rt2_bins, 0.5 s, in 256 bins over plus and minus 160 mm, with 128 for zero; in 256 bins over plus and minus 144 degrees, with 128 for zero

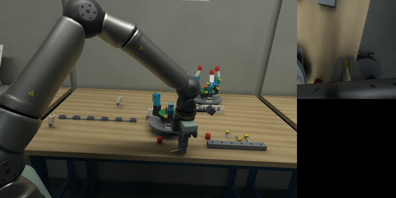R 556 -98 22, 0 0 -100, -50 -87 0, 13. Base. Camera 19 -498 465, 63 68 -37, 74 -67 3

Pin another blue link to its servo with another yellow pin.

0 168 150 195 130 130 100 255 128 128 128
